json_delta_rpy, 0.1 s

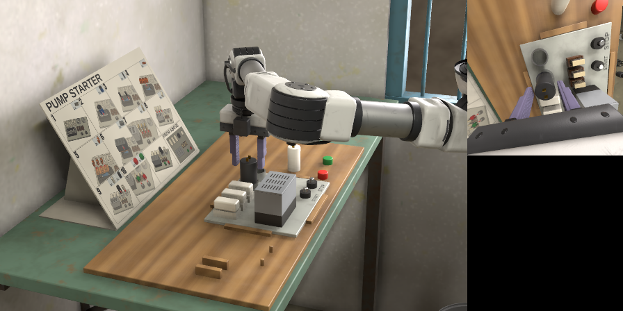R 739 -14 88, 0 -1 -100, -99 -16 0, 48. Camera -36 1311 791, 48 -78 -41, -86 -51 -3

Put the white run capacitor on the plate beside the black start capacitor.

{"arm": {"position": {"x": -2.0, "y": -6.7, "z": 17.8}}}
